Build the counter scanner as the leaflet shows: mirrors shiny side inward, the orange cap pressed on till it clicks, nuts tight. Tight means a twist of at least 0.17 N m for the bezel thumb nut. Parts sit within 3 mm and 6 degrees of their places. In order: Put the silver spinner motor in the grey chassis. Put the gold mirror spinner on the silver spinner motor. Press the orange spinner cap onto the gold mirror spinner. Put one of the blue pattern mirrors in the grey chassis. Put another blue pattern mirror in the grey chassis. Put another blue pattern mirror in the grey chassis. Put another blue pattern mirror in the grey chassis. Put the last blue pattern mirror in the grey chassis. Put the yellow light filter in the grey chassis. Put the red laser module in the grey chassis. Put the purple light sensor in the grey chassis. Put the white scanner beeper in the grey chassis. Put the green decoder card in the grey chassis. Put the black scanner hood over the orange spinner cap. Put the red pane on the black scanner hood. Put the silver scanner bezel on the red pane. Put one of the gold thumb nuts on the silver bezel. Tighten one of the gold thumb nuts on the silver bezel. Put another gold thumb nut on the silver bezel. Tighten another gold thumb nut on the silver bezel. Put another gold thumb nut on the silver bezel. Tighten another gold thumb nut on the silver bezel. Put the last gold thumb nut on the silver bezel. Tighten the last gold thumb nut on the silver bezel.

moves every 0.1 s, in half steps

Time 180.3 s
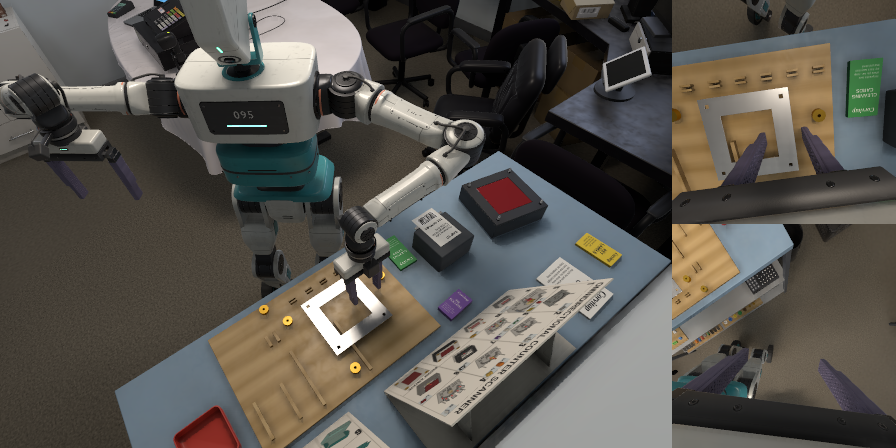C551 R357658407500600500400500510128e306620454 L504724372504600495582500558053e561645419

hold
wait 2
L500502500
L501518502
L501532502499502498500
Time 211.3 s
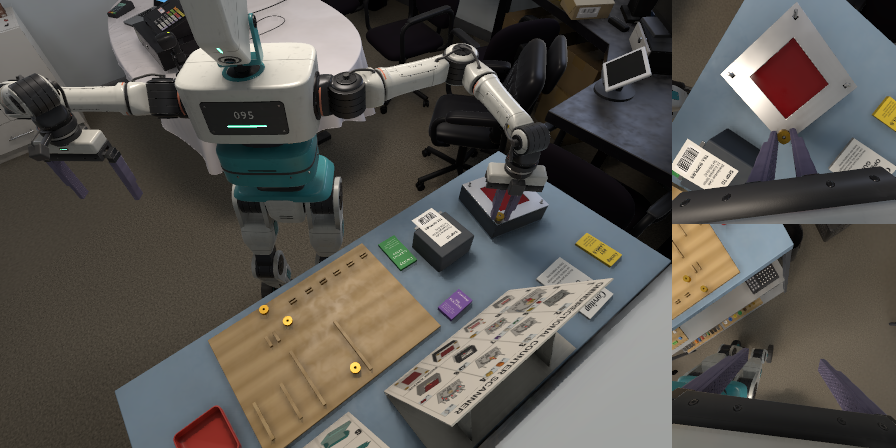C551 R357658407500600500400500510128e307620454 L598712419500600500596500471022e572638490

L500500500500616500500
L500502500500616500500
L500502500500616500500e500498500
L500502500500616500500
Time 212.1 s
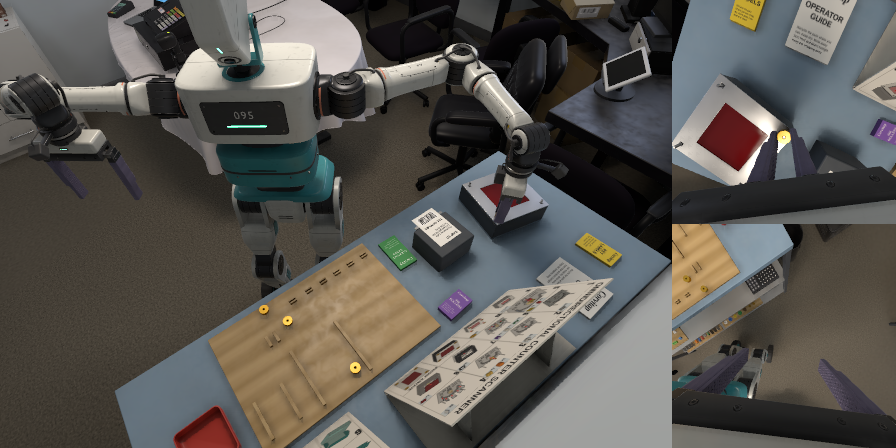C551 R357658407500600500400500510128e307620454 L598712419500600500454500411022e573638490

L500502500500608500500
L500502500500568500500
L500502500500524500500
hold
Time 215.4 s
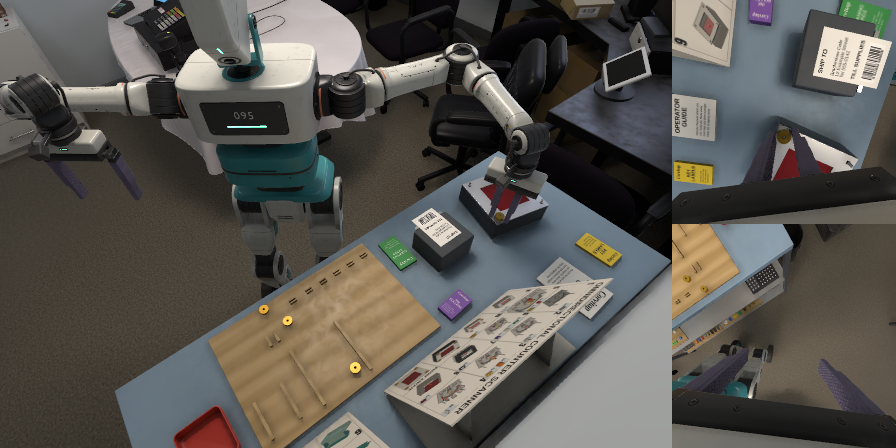C551 R357658407500600500400500510128e307620454 L598712419500600500413500549029e573638490

L500500500500434500500
L500500500500478500500
hold
L500500500500500500500
hold
L500500500500500500485
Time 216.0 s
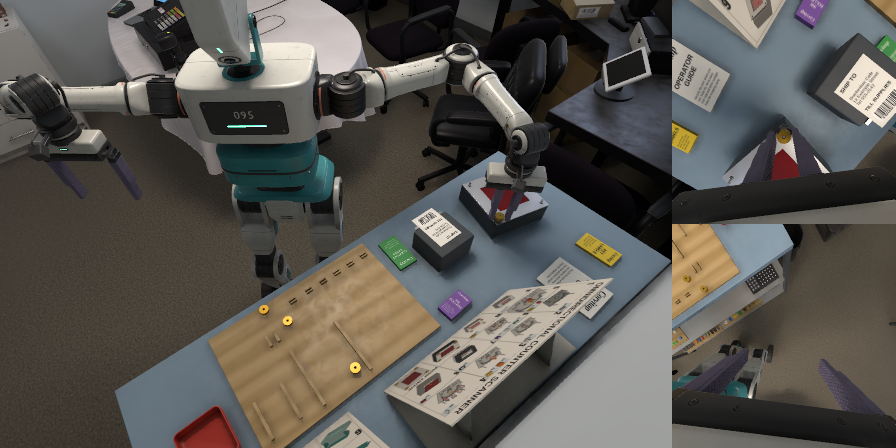C551 R357658407500600500400500510128e307620454 L598712419500600500402500521029e573638490

hold
hold
hold
L500500500500504500500
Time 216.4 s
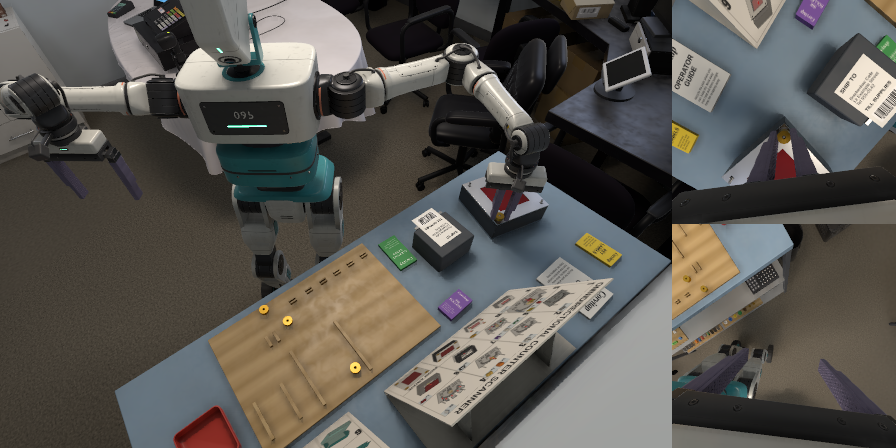C551 R357658407500600500400500510128e307620454 L598712419500600500402500521023e572638490

L500500500500526500500
L500500500500552500500
L500500500500580500500e500502500
L500500500500602500500
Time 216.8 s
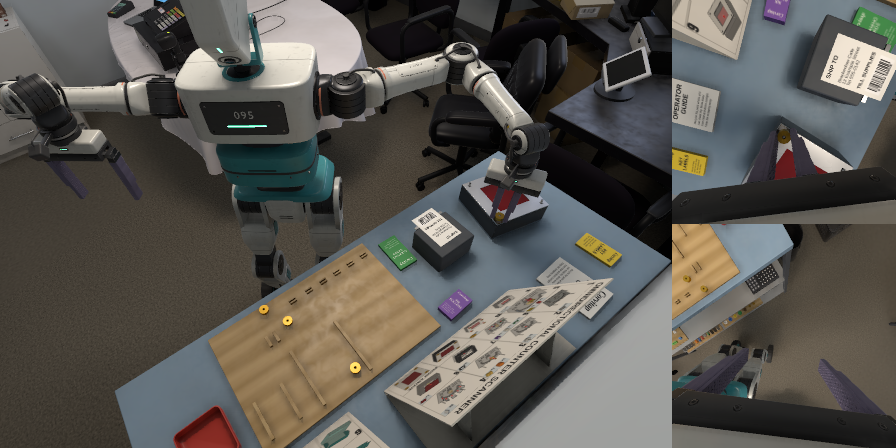C551 R357658407500600500400500510128e307620454 L598712419500600500417500555022e573638490

L500500500500614500500e501506502
L500500500500616500500
L500500500500616500500
L500500500500616500500e501504502
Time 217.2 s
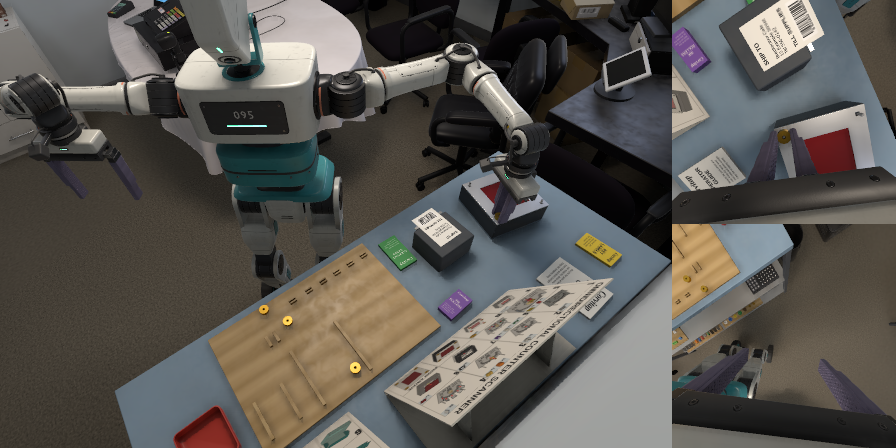C551 R357658407500600500400500510128e307620454 L598712419500600500488500599022e572638490

L500500500500616500500
L500500500500616500500
L500500500500616500500e500498500
L500500500500616500500
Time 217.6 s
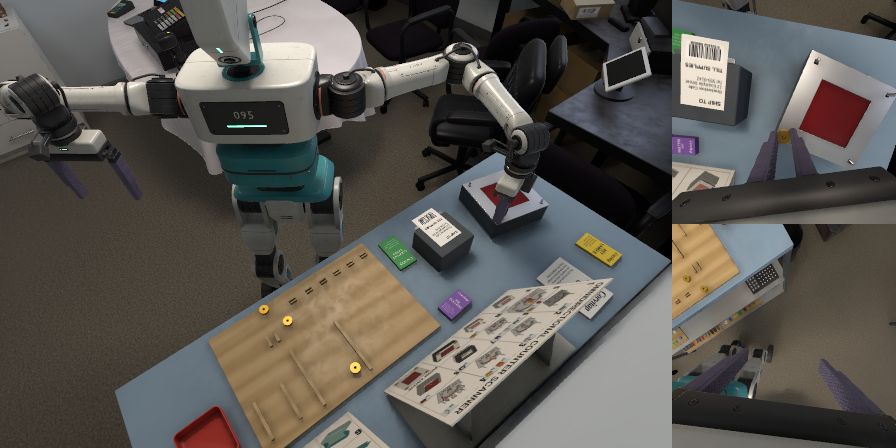C551 R357658407500600500400500510128e307620454 L598712419500600500569500572022e572638490

L500500500500616500500e501506502
L500500500500616500500
L500500500500616500500e500502500
L500500500500616500500
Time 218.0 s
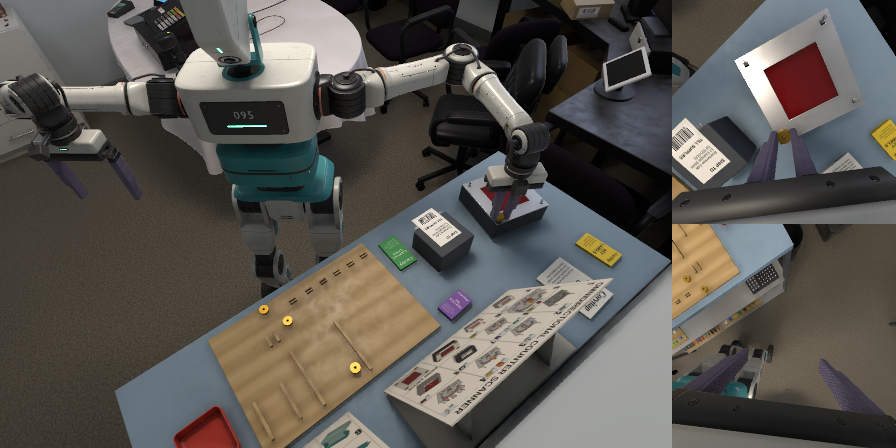C551 R357658407500600500400500510128e307620454 L598712419500600500600500493022e572638490

L500500500500616500500e501504502
L500500500500616500500
L500500500500616500500
L500500500500616500500e500498500
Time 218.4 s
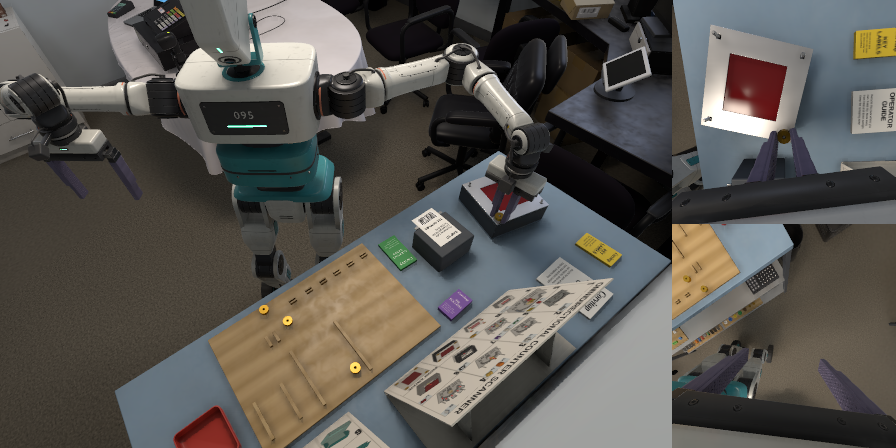C551 R357658407500600500400500510128e307620454 L598712419500600500558500419022e572638490

L500500500500616500500
L500500500500616500500e501506502
L500500500500616500500
L500500500500616500500
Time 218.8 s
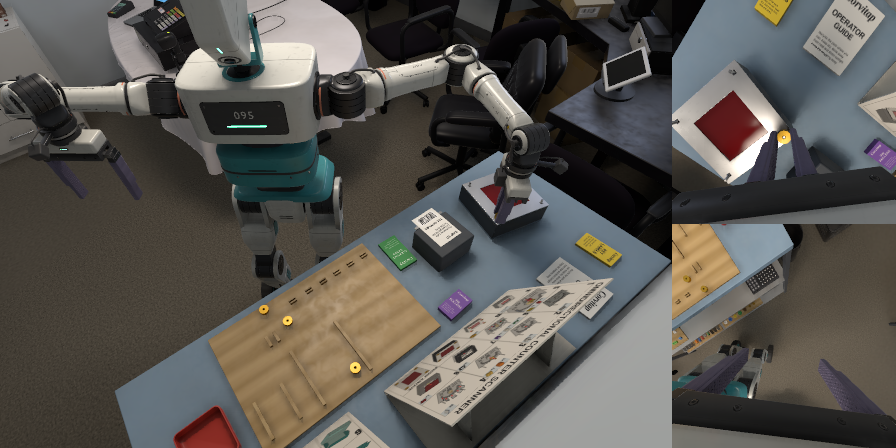C551 R357658407500600500400500510128e307620454 L598712419500600500475500403022e573638490

L500500500500616500500e502504499
L500500500500608500500
L500500500500568500500
hold
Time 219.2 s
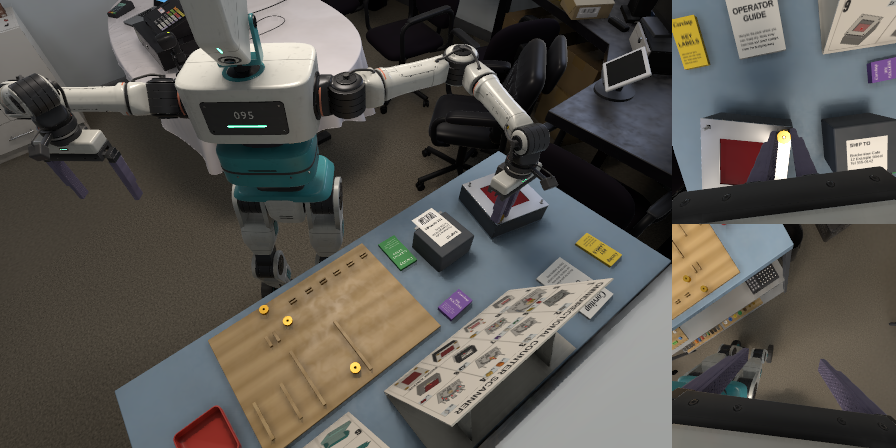C551 R357658407500600500400500510128e307620454 L598712419500600500417500445022e573638490

hold
L500500500500500500500
L500500500500500500514
L500500500500498500507
L500500500500492500500
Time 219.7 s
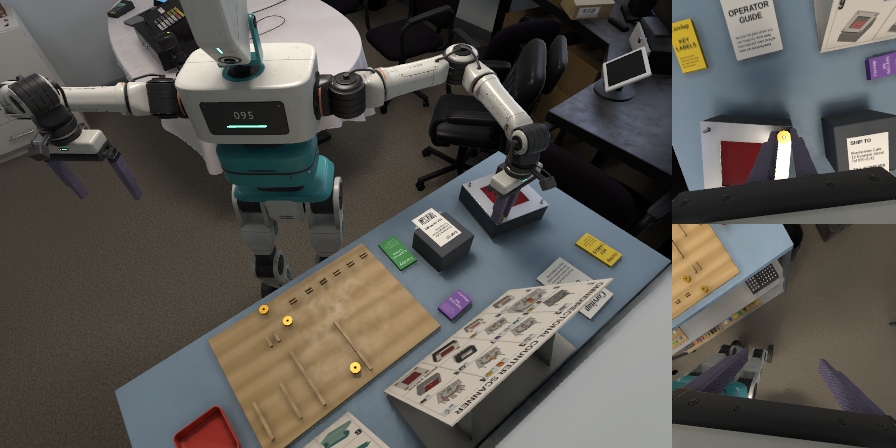C551 R357658407500600500400500510128e307620454 L598712419500600500417500445023e573638490

L500500500500472500500
L500500500500448500500
L500500500500420500500e501506502
L500500500500398500500
